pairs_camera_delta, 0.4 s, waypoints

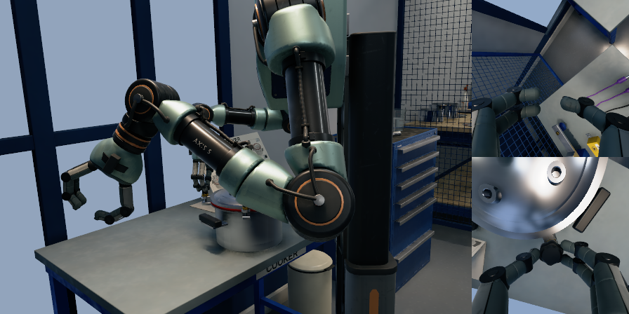R -103 93 1371, 4 98 20, -34 21 -92, 28, tips 0 -23 145, 12 23 146, -12 21 146. L -265 99 743, -55 81 21, 84 55 6, 25, tips 0 22 130, 12 -20 131, -12 -20 130. Base. Camera 556, -4 -98 -20

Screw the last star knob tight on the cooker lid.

R: position x=+2 y=+0 z=+0 rotation rx=+2.2 ry=+52.4 rz=+10.8 grip=-15 thumb thumb_x=+0 thumb_y=+9 thumb_z=-3 index index_x=+0 index_y=-7 index_z=-2 middle middle_x=+0 middle_y=-7 middle_z=-2 | L: position x=+0 y=+0 z=+0 thumb thumb_x=+0 thumb_y=+1 thumb_z=+0 index index_x=+0 index_y=+0 index_z=+0 middle middle_x=+0 middle_y=+0 middle_z=+0 | base forward=+0 left=+0 turn_left=+0.0
